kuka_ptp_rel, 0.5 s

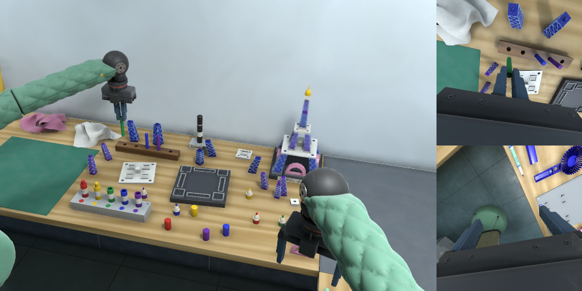R joints -3 115 19 125 -61 88 -141, 537 -441 1049, 0 0 -100, 0 -100 0, 110. L joints 98 44 -87 70 -88 99 -138, 948 403 957, 0 0 -100, 27 -96 0, 11. Torso joints 477. Base. Camera -110 -560 1767, 74 39 -55, 48 -87 3

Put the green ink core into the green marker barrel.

R: PTP_REL {A1 -0.23, A2 -0.06, A3 -0.11, A4 0.09, A5 -0.23, A6 -0.24, A7 0.04}
L: PTP_REL {A1 2.36, A2 4.46, A3 1.61, A4 15.82, A5 3.66, A6 2.88, A7 11.94}
L: GRIP(0.0)
SET_torso({t1 2.9})
